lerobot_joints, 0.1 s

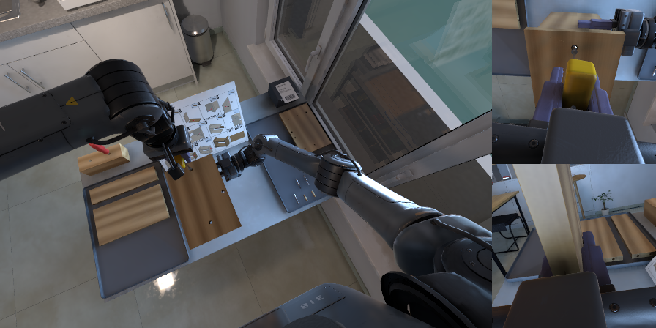R joints 37 13 -62 40 -51 55 -1, 466 39 207, 0 100 1, 100 0 0, 20. L joints 108 17 -110 101 -72 14 165, 464 58 425, 0 -1 -100, -14 -99 1, 26. Torso joints 654. Base. Camera 209 -21 959, 30 -13 -94, -40 -92 0
{"right_j1.pos": 36.6, "right_j2.pos": 13.1, "right_j3.pos": -61.9, "right_j4.pos": 39.7, "right_j5.pos": -50.8, "right_j6.pos": 54.5, "right_j7.pos": -1.4, "right_grip.pos": 21, "left_j1.pos": 107.5, "left_j2.pos": 17.3, "left_j3.pos": -110.4, "left_j4.pos": 100.7, "left_j5.pos": -71.7, "left_j6.pos": 13.6, "left_j7.pos": 164.6, "left_grip.pos": 27, "t1.pos": 653.7, "forward.pos": 0.0, "left.pos": 0.0, "turn_left.pos": 0.0}

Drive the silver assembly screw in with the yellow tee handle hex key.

{"right_j1.pos": 36.5, "right_j2.pos": 13.1, "right_j3.pos": -61.6, "right_j4.pos": 39.8, "right_j5.pos": -51.0, "right_j6.pos": 54.1, "right_j7.pos": -1.0, "right_grip.pos": 0, "left_j1.pos": 107.8, "left_j2.pos": 17.2, "left_j3.pos": -110.4, "left_j4.pos": 100.7, "left_j5.pos": -72.0, "left_j6.pos": 13.7, "left_j7.pos": 164.6, "left_grip.pos": 0, "t1.pos": 653.9, "forward.pos": -0.1, "left.pos": -0.1, "turn_left.pos": 0.0}
